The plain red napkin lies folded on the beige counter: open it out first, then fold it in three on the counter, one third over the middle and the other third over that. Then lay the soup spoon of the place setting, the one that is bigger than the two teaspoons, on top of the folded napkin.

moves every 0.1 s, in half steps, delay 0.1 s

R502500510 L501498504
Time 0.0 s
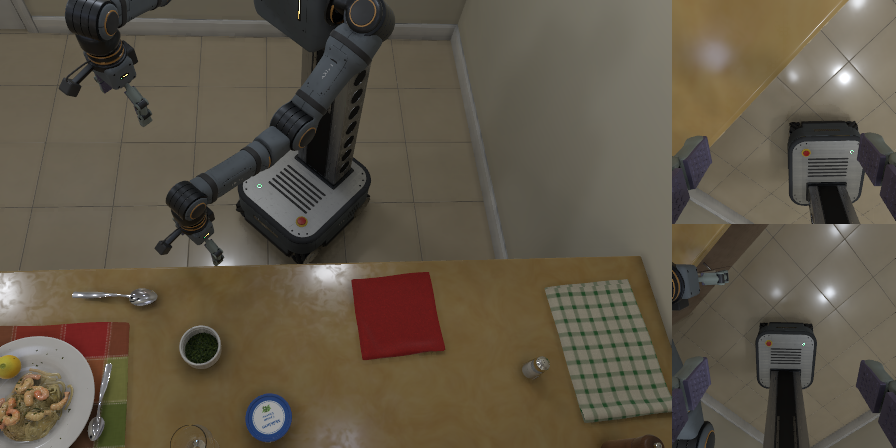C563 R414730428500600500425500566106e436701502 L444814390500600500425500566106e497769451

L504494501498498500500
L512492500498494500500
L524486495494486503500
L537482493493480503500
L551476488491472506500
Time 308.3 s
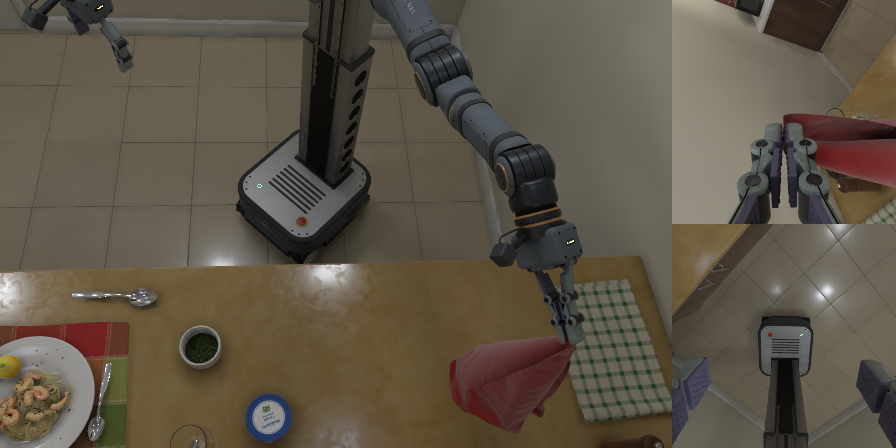C563 R414692428500600500425500566106e436662502 L596681305530538412456587523002e565693428

hold
hold
hold
L503500506
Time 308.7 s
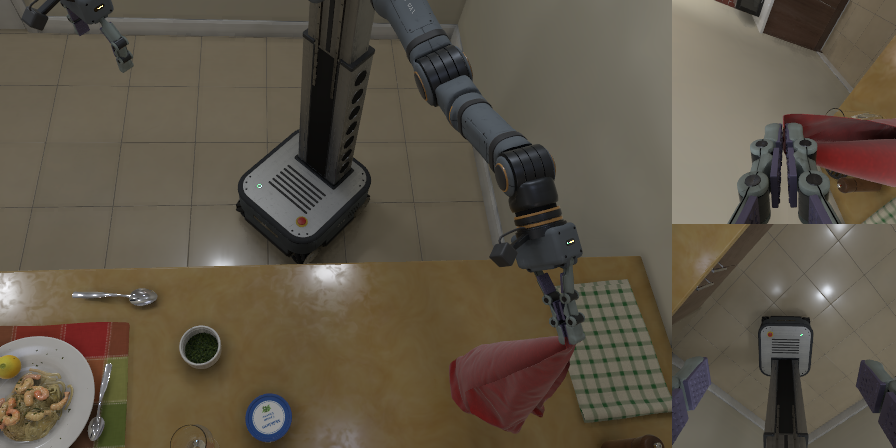C563 R414692428500600500425500566106e436662502 L596681305530538412456587523002e565693428

L505502503498500498500
L510504498495500497500
L513506495493500497500
L517510493491500498500
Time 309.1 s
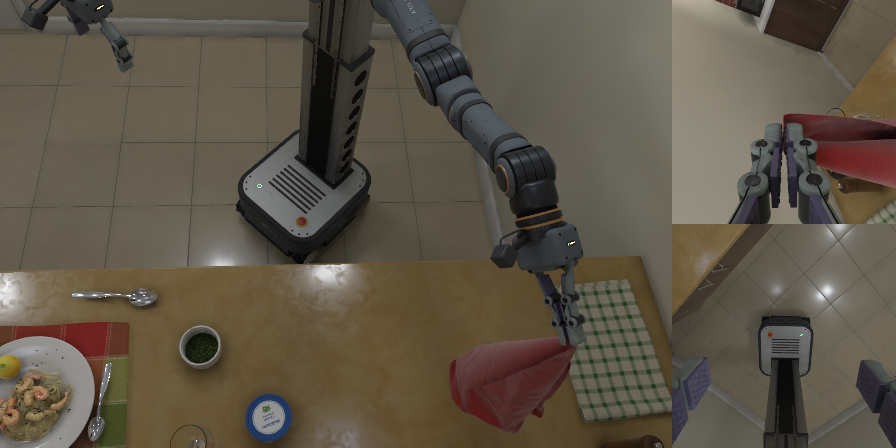C563 R414692428500600500425500566106e436662502 L597682304530537412456587522002e565693428

L520512490489500498500
L522514490489500496500
L524514489489500496500
L520512490489500496500
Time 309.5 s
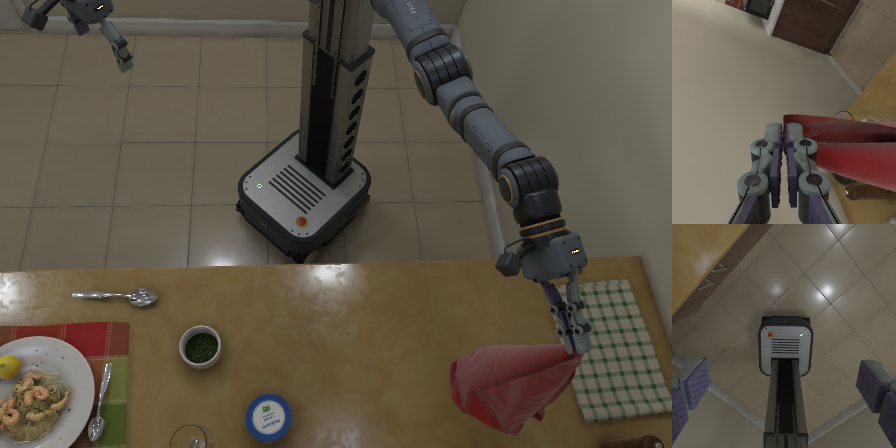C563 R414692428500600500425500566106e436662502 L600684302530533410457589518002e565692428

L517510493491500498500
L512508498491500498500
L508506500
L502506508500500498500
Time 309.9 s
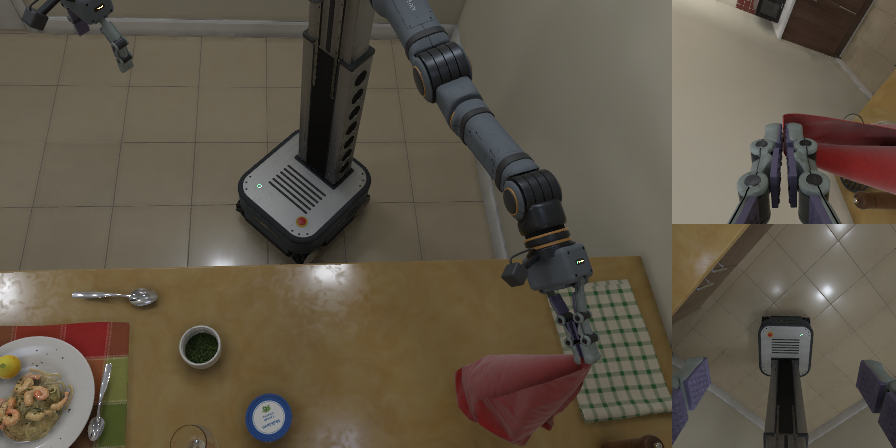C563 R414692428500600500425500566106e436662502 L603686299530528409459590514002e563690428

L494508513506500501500
L482512522513500504500
L473516530520500506500
L464524537526500509500
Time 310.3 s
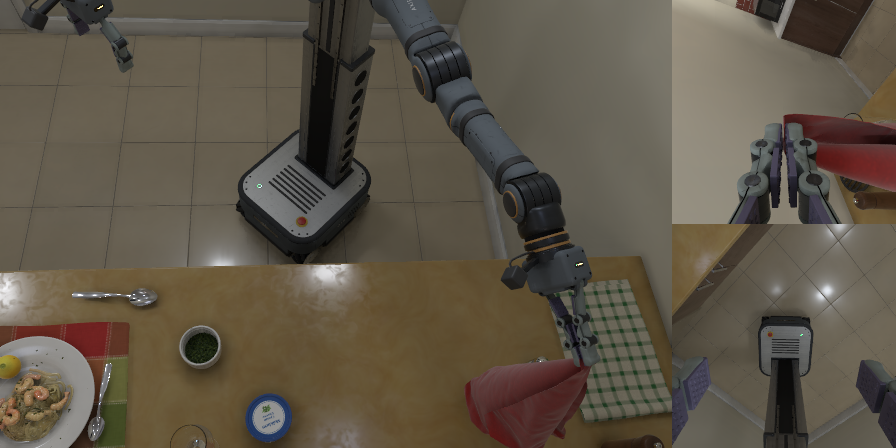C563 R414692428500600500425500566106e436662502 L603688299530529409459590515002e563690428

L458530545531500510500
L453534550533500512500
L447538553533500512500
L442542556531500510500
